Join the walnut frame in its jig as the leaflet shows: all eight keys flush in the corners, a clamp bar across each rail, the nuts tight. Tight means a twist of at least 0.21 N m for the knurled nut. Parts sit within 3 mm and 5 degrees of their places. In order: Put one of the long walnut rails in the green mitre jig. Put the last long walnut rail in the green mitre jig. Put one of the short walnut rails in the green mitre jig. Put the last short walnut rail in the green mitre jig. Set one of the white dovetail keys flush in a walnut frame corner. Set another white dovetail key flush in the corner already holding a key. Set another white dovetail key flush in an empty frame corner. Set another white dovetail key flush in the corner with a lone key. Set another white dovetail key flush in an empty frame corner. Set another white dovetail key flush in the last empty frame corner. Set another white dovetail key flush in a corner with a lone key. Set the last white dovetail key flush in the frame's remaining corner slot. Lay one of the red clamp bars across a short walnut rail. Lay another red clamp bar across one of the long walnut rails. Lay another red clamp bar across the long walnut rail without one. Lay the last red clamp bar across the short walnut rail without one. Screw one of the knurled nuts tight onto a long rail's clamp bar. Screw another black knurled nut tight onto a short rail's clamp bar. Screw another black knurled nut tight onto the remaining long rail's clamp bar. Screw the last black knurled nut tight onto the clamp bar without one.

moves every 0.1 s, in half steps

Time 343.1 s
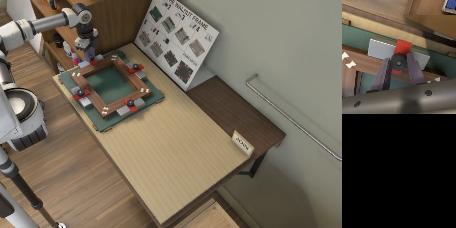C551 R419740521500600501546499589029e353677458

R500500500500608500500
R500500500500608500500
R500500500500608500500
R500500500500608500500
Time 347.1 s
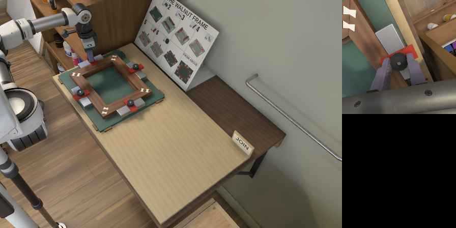C551 R419739521500600501470499595029e353675458

R500502500500608500500
R500502500500608500500
R500502500500610500500
R500502500500610500500
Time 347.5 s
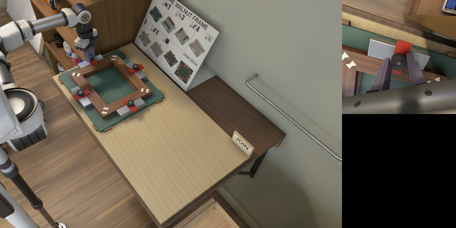C551 R419740521500600501546499589029e353677458

R500502500500608500500
R500502500500608500500
R500502500500608500500
R500502500500608500500
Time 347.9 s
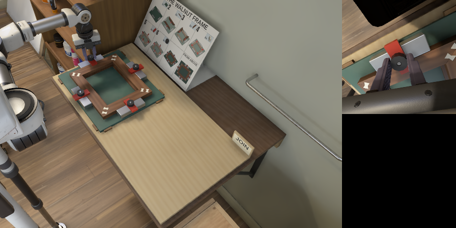C551 R419740521500600501595499530029e353679458

R500502500500608500500
R500502500500610500500
R500502500500602500514
R500502500500566500508
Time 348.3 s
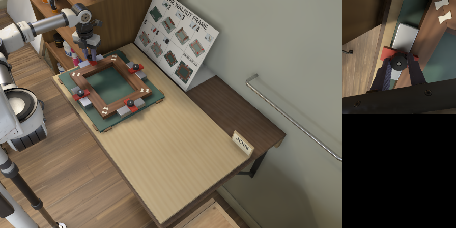C551 R419740521500600501591500458030e353680458

hold
R500500500
hold
hold
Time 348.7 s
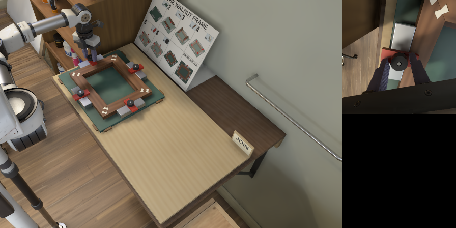C551 R419740521500600501589500454037e352680458

R500500500500492500500
R500500500500456500500
R500500500500418500500
R500498500500396500500
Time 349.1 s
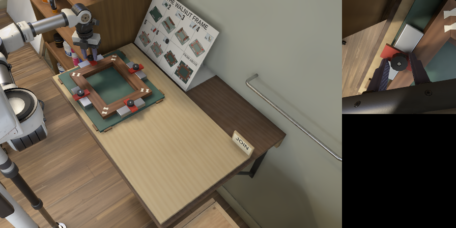C551 R419740521501600501600500492037e353680458

R500500500500392500500e500498500
R500500500500392500500
R500502500500392500500
R500500500500392500500
